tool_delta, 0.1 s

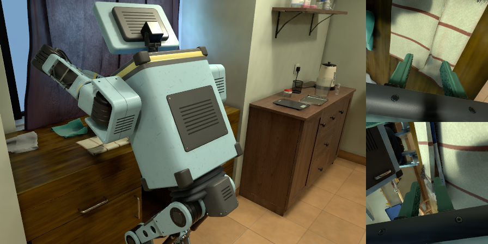R -316 584 1386, 63 49 -60, -36 87 33, 24. L -357 558 1269, -35 87 33, 64 48 -60, 47. Base. Camera 1399, 1 36 93, 100 -4 0

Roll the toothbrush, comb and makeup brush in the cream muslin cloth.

R500500500 L500500500 B500500500
